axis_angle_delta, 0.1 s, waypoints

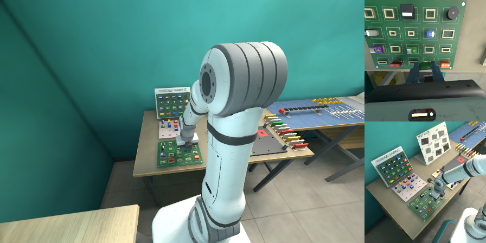R 387 -13 880, 0 0 -100, -7 -100 -1, 28. Camera 3 126 1470, 71 -21 -67, -29 -96 0

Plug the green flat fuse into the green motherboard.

position: -1.9 -0.7 -1.8; rotation: 0.00 0.00 -1.00 6.0; gripper: 0.0
